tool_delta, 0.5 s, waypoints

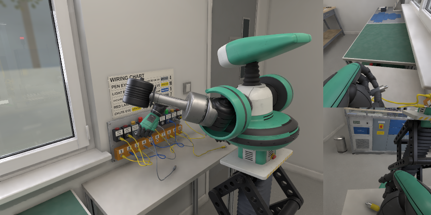R 398 604 1273, 50 85 18, 34 0 -94, 71, tips 15 -12 123, 15 104 124, 6 44 74, -10 40 66, -21 39 60. L -131 408 945, -43 87 23, 34 -7 94, 2, tips 17 -34 106, 18 -57 108, 7 -45 63, -10 -43 56, -22 -42 51. Base. Camera 666, -1 27 96, 100 5 0

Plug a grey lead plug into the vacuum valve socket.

R500500500500500500501t500500500i500502499m500500500r500500500l500500500 L522610548473485538498t500497499i501505497m500500500r500500500l500500501
